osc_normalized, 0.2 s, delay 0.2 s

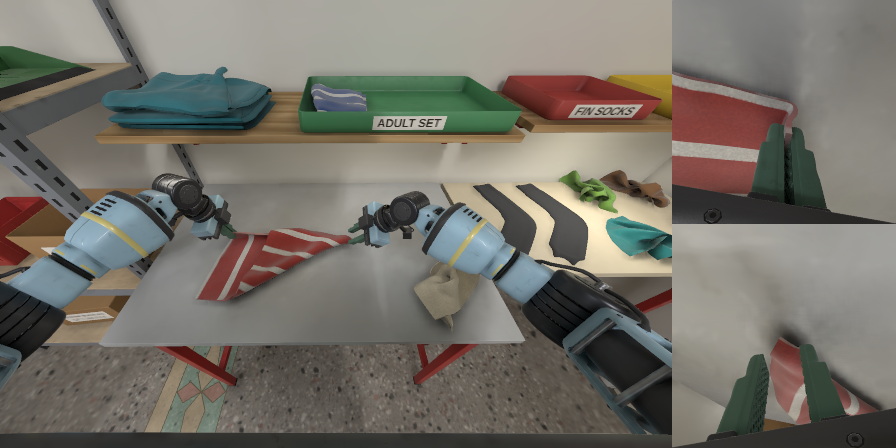R 641 -50 796, 27 57 -78, -94 -1 -34, 26. L 647 314 798, 25 -17 -95, 97 0 25, 3. Base. Head 0 46. Camera 199 1 1300, 70 0 -72, 0 -100 0

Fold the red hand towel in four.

[-0.001, -0.005, 0.037, -0.059, -0.068, 0.097, 0.44, 0.000, 0.000, 0.000, 0.000, 0.000, 0.000, 0.97, 0.000, 0.000, 0.000, 0.000, 0.000]
